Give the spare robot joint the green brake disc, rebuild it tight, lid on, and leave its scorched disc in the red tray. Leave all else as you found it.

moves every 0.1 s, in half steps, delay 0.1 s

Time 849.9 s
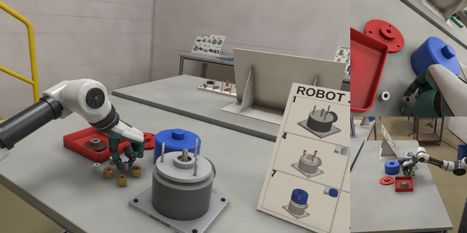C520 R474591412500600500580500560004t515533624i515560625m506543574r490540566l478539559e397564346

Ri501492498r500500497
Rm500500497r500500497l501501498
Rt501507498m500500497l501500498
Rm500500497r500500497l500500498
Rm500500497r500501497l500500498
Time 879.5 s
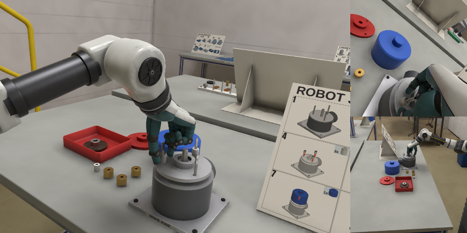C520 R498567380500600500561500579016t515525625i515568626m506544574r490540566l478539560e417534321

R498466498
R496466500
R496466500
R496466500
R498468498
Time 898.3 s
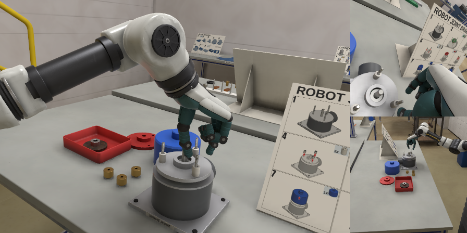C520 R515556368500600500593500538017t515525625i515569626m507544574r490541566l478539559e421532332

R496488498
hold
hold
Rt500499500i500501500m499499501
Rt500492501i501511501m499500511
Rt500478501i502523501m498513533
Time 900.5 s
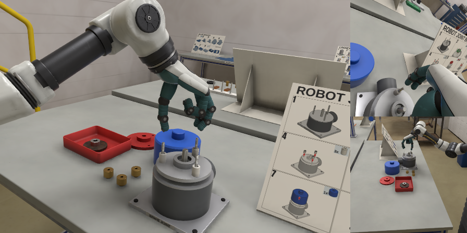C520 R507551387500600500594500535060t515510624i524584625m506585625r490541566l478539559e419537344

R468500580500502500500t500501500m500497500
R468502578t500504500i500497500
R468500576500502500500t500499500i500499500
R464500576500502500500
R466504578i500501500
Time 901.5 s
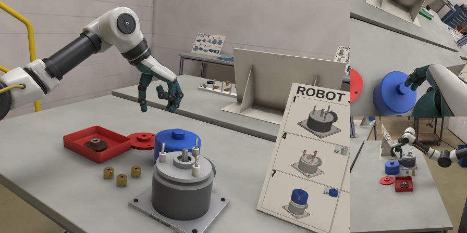C520 R492556426499600500594501533055t515512624i524582625m506582625r490541566l478539559e408542379

R470524581
R472524579
R474526579
R473530573
R476546561
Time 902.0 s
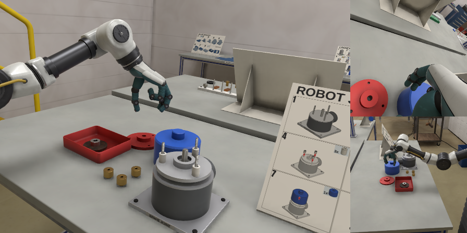C520 R485563446499600499594501533055t515512624i524582625m506582625r490541566l478539559e401539392

R479562546
R486570524
R493568509
R498556500
R498540500
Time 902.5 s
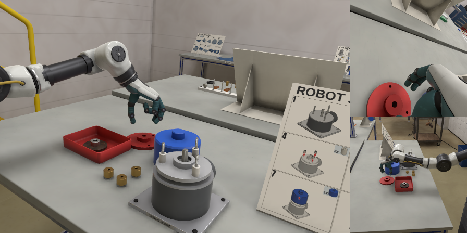C520 R481578456499600499594501533055t515512624i524582625m506582625r490541566l478539559e396539397

R498520500
hold
hold
hold
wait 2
R496496498
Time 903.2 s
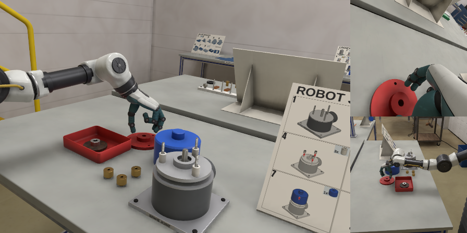C520 R482584457499600500594501533055t515512624i524582625m506582625r490541566l478539559e396539397

R496498498
R496502496
R498506496
R498508496
R498508496
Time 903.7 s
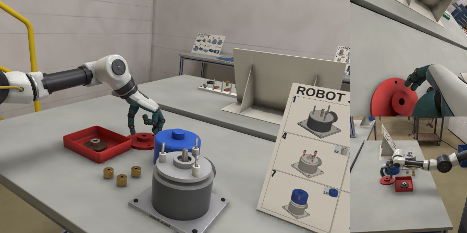C520 R482586456499600500594501533055t515512624i524582625m506582625r490541566l478539559e396540397

R496508498
R496508498
R496508500
R498508498
R498506500
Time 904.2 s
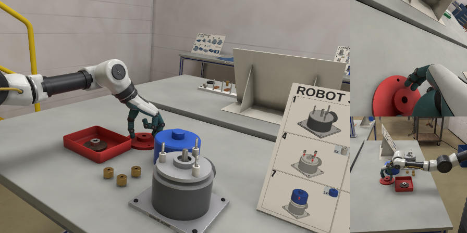C520 R482589456499600500594501533055t515512624i524582625m506582625r490541566l478539559e396540396

hold
hold
hold
R496496498t500505500i500495500m501495500
hold
Rt500505500i500495500m500495500
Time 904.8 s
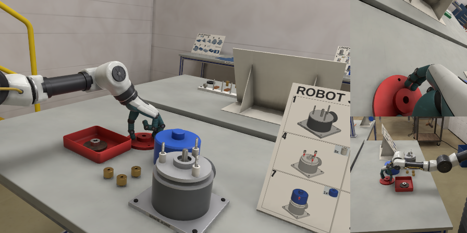C520 R482590456499600500594501533054t515512624i524581625m506581625r490541566l478539559e396540396

Rt500504500i500496500m500496500
Rt500504500i500498500m500498500
Rt500502500i500498500m500498500
Rt500502500
Rt500507499i499496500m500497499r500500498l501500498
Rt500509499m500496499r500500497
Rl501500497
Rt501509499i500494499m500495499r500500497
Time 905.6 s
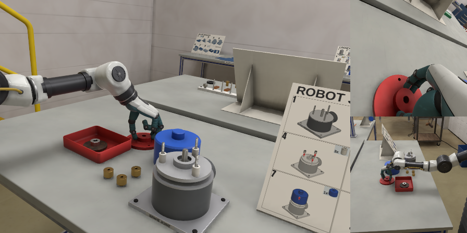C520 R482590456499600500594501533041t515519624i524575626m506574625r490541564l479539558e396540396

Rt501506499i500495499m500496499r500500497l500500498
Rt500505499i500496499l500500498
Rt500504500i499497500m500498500r500501497
Rt500503500i499498500r500501499l500501499
Rm500499500l500501500
Rr500500502l500500501
Rt500502500l500500502
Ri500498500r500499502
Rr500499502l500500502
hold
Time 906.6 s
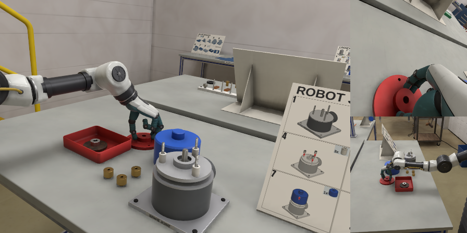C520 R482590456499600500594501533042t515518625i524575626m506574625r490541562l479540556e396540396

Rt500504499
Rt501512498i499493499m500494499
Rt502522495i499488498m499489497r500501498l500500498
Rt502529491i498485496m499486495r500500497
Rr500500497l501501498
Rt503530491i498484496m500486495r500500497l501501498
Rt503529492m500486496l501501498
Rr500501497l500500498
hold
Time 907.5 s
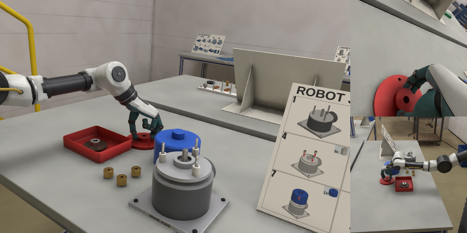C520 R482590456499600500594501533038t515520624i524573625m506573625r490541559l479541554e396540396

Rl500500498
hold
Rr499501499l500501499
hold
hold
R498494498
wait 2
R498474498
R498450496
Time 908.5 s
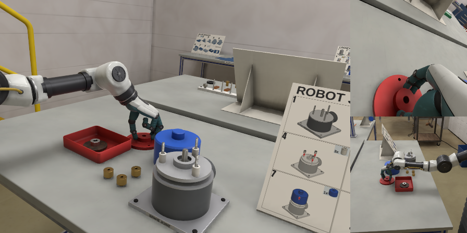C520 R482590456499600500594501533038t515520624i524573625m506573625r490542556l478542551e396540396

R498424498
R495412494
R499408486
R502410476
R508418461
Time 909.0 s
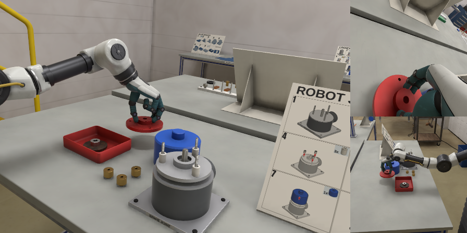C520 R482572454499600500594501533038t515520624i524573625m506573625r490542556l478542551e397540396

R511424453
R514430442500498500500
R512436440
R515450434
R519462430
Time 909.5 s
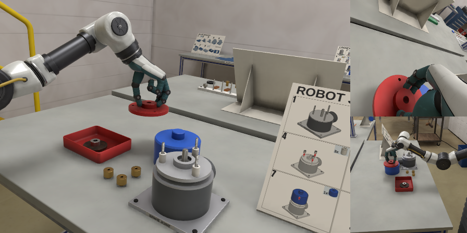C520 R486556441500600500594500534038t515520624i524573625m506573625r490542556l478542551e402539390

R524478423
R526486419
R528490417
R528486417
R528482419
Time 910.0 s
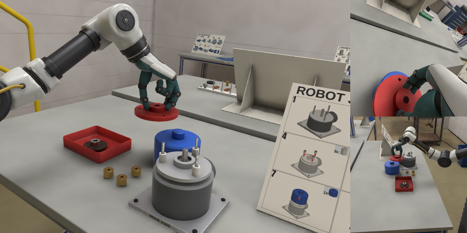C520 R493553422499600500594501534038t515520624i524573625m506573625r490542556l478542551e409542377

R526482421
R524484421
R524484419
R526484421
R526482421
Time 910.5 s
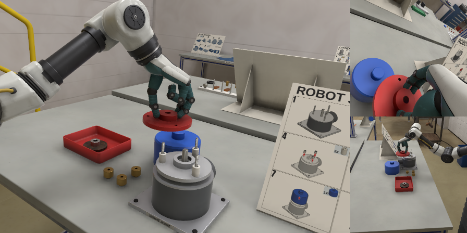C520 R500551402499600500594501534038t515520624i524573625m506573625r490542556l478542551e416541359

R524484421t501529491r500501499l500500499
R522482421
R523486425
R520490436
R515504454
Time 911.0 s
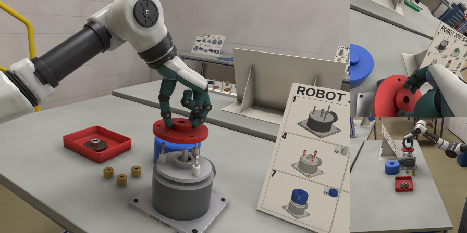C520 R507549383499600500594501534038t514520624i524573625m506573625r490543556l478542551e420536342

R507516473
R501514490
hold
hold
Rt504529492
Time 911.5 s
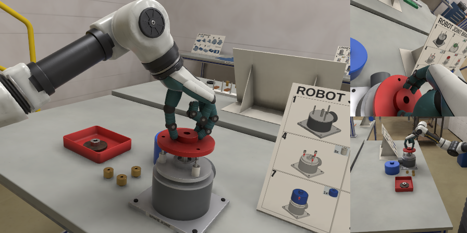C520 R509552378499600500594501534038t514520624i524573625m506573625r490543556l478542551e420535336

R496492498
hold
hold
R496494500500502500500
R496496502500504500500
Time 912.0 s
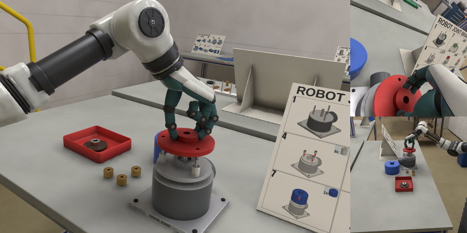C520 R509552378499600500594501534038t515520624i524573625m506573625r490543556l478542551e420535336

R496496504
hold
R496494500
hold
hold
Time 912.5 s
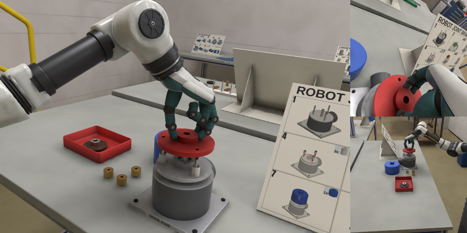C520 R509553379499600500595501532038t515520624i524573625m506573625r490543556l478542551e420536337

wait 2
R498494500500496500500
hold
R498496502
hold
R496496500
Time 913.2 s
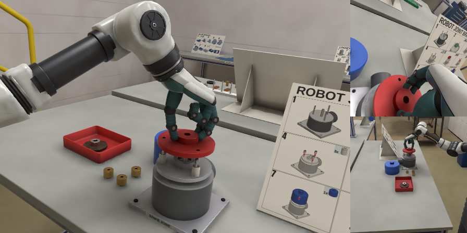C520 R510553379499600500594501534038t515520624i524573625m506573625r490543556l478542551e420535338

R496496500
R496498500
R496498500
R496498500
R496498500
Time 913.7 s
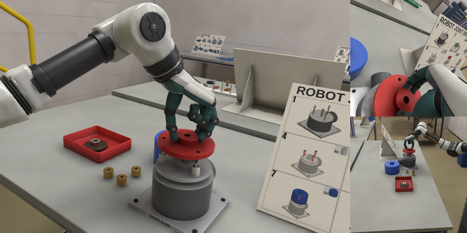C520 R510554379499600500594501534038t515520624i524573625m506573625r490543556l478542551e420536338

hold
R496494498
hold
R496494498
R496496498
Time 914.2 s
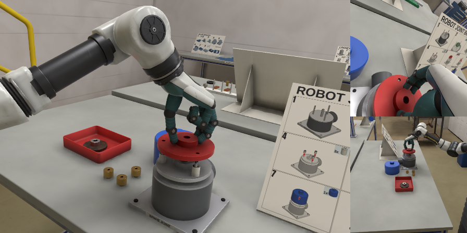C520 R510555379499600500594501534038t515520624i524573625m506572625r490543556l478542551e420536338

hold
R496496498
hold
hold
hold
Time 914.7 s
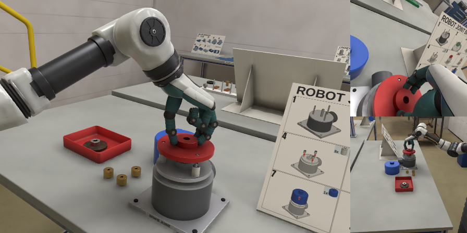C520 R510555379499600500594501534038t515520624i524573625m506572625r490543556l478542551e419536337

hold
R496496500
R496498500
R498502500
R498502500
R496500500
R496498500
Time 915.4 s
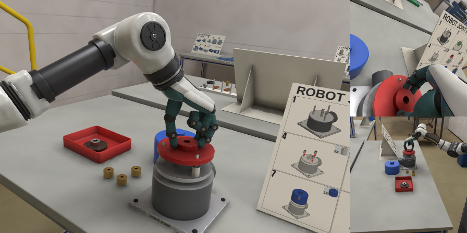C520 R510557379499600500594501534038t515520624i524573625m506572625r490543556l478542551e419537337

R496498498
R496500498
R496500498
hold
R496496500
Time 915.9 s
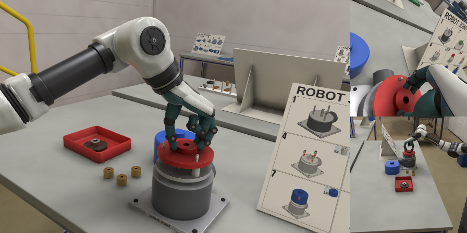C520 R510559379499600500594501534038t515520624i524573625m506572625r490543556l478542551e419537337

R496496500
hold
R498496498
hold
R496498500
R496500500
R496502500
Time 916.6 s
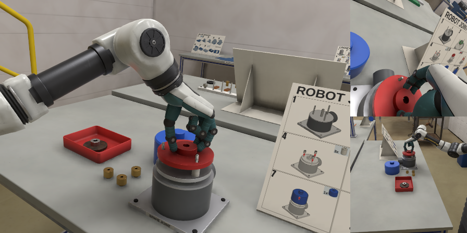C520 R510559379499600500594501534038t515520624i524573625m506572625r490543556l478542551e419538337

hold
R498494500500500500500
hold
hold
R496494498
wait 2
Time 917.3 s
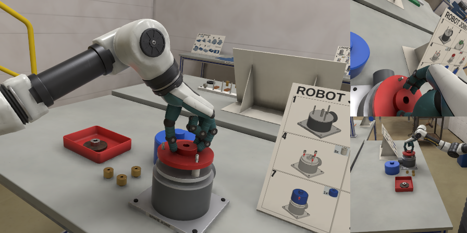C520 R510559379499600500594501534038t515520624i524573625m506572625r490543556l478542551e419538337

R496496500t502526493i497486497m501488496
Rt501511498i499494499m501495499
Rt500499500i500501500m500501500
Rt500497500i501503500m499503500
Rt500496500i500505500m499504500
Rt500492500i500509500m500508500r500499504l500499503
Rt500494500i499505500
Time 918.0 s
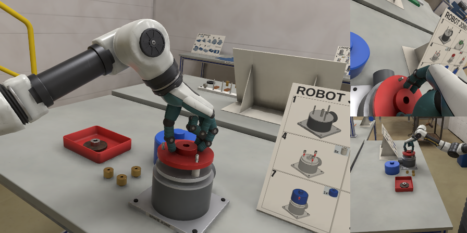C520 R510559379499600500594501534046t515516624i524577625m505576626r490543556l478542551e419538337

Rt500497500m501504500r500498507l501498506
Rr500500504l501499503
Rt501501500r500501503
Rr500500502l500500502
Rr500500502
hold
Rr500499501l500500502
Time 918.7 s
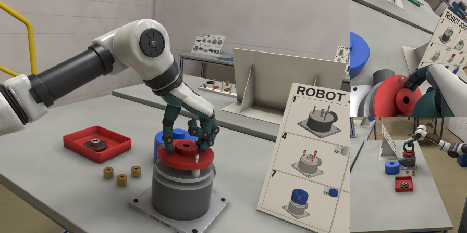C520 R510559379499600500594501534055t515512624i523581625m506582626r490542564l478539558e419538337

Rr500499501
Rl501500501
R496494498r500499501l501500501
R496486498
R496478498
R498472500
R496472500
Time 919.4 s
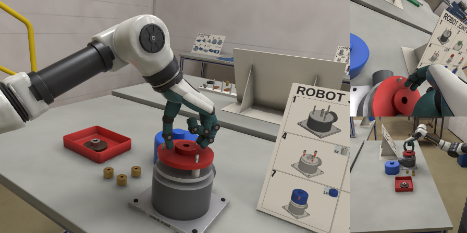C520 R510557379499600500594501534055t515512624i523581625m506582626r490540566l479539560e419537337

R496472500
R496476500
R496484500
hold
hold
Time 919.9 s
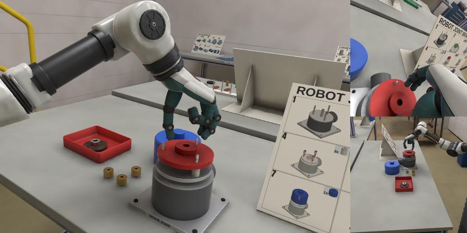C520 R510553379499600500594501534055t515512624i523581625m506582626r490540566l479539560e420535338

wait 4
R496496500
hold
hold
hold
Ri500501500
Rt500496501i499506501m499491496
Rt500488501i496514501m499477484
Rt500480499i494520499m499467466
Rt500481498i493518497m501473456
Rm501486470
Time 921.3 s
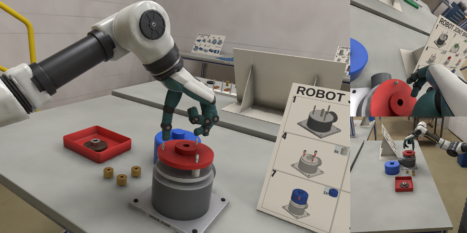C520 R510553379499600500594501534061t515501625i520595626m505558609r490540566l479539560e420535338

Rt500494499
Rm500499494
hold
hold
hold
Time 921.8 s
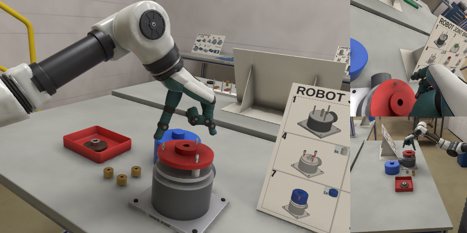C520 R510553379499600500594501534072t515488623i515606624m506544575r490540566l479539560e420535338

R481490514500496500500t500513502i500484502
R463484530500492498500t500514502i500483502
R448488546500486498500t500514501i500485501
R441498552500484500500t500507500i500489500
R438508559500482502500i500489500
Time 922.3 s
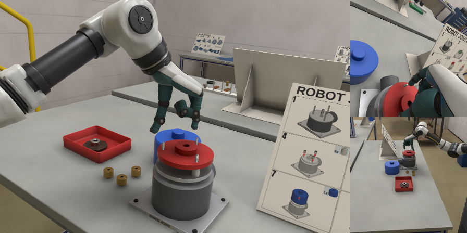C520 R503551385500600500592500540050t515501625i515588626m506544575r490540566l479539560e419537337

R434514559500480502500i500489500
R435522557500480500500t500501498i500490500
R437532555500480500500t500508499i500495499
R449548547500484500500t500511500i500496500
R462562538502488500500t500511500
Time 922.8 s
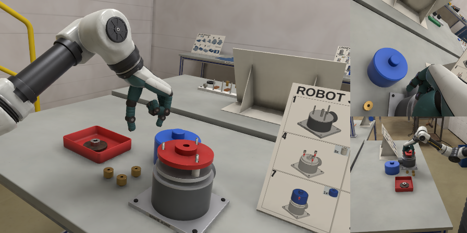C520 R487558400500600499584500555035t515509624i515574625m506543575r490540566l479539560e414546339

R471574529500490500500t500506500i499500500
R474578523500492500500t500506499i500492498m500500499r500500499l500500499
R482574516500494500500t500503500i500499500m501500500r500501500l500499500
R487570509t500504500m501500500
R494558501t500509499i501493499m500500499r500500499l500500499
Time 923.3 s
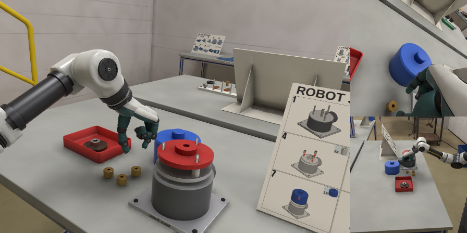C520 R482577406500600499580500560023t516519624i515570625m507543574r490540566l479539560e406555341

R496546496t500502500i500501500m499500500r500500501l500501500
R498524496
Rr500500501l500500501
hold
hold
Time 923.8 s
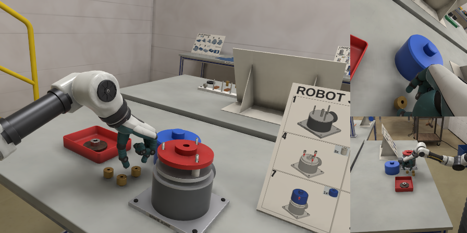C520 R481585406500600500580500560021t515521624i515572625m506543574r490540566l478539560e403559340

R498498500
R500500498
R502504498
R502506496
R500506498
R500506498
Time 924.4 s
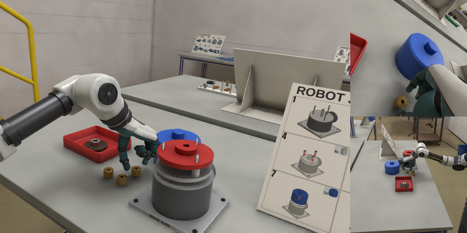C520 R482587405500600500580500560021t515521624i515572625m506543574r490540566l478539560e403559340

R500506498
R498508498
R498508498
R498508498
R498506498
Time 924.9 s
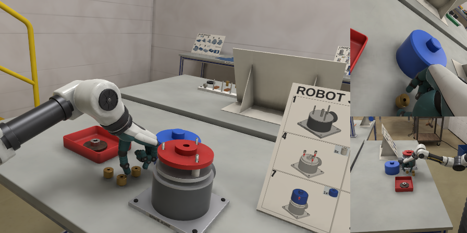C520 R482590405500600500580500560021t515521624i515572625m506543574r490540566l478539560e402559340

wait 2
R498496500
hold
Rt500504500i500497500
Rt500505500i500496500
Ri500495500
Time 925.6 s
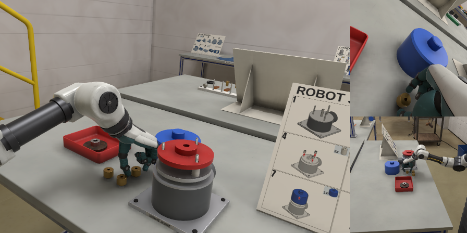C520 R482591405500600500580500560019t515523624i516571625m506543574r490540566l478539560e402560340

Rt499504500i499495500
Rt499504500i499495500
Rt500501500i500498500
Rt501504499i501495499r500500499l501500499
Rt501509498i501491498m500500497r500500497l501500497
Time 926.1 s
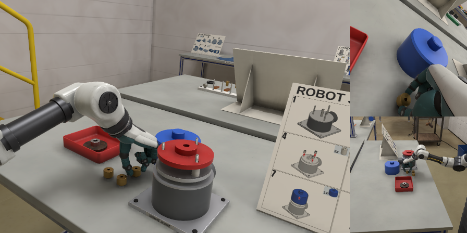C520 R482591405500600500580500560012t515528624i515565626m506543574r490540566l478539560e402560340

Rt501513497i502487496
Rm500500497r500500497l501500497
Rt501512497m500500497r500500497l501500497
Ri501488497m500500497
Rm500500497r500500497l500500498
